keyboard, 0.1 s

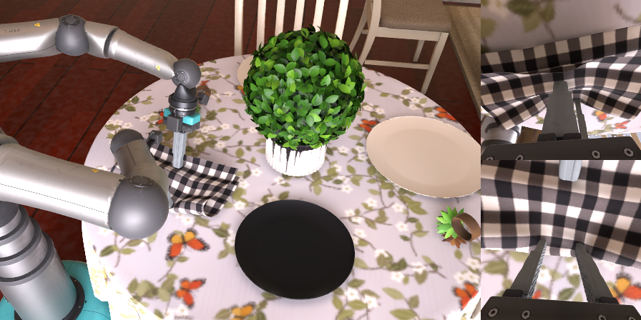R -197 805 697, 11 97 23, 91 0 -41, 46. L -156 768 786, -14 94 -30, 89 -1 -46, 0. Camera 821, 0 69 72, 100 0 0

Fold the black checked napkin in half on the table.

L> d2 f9 w5 q1
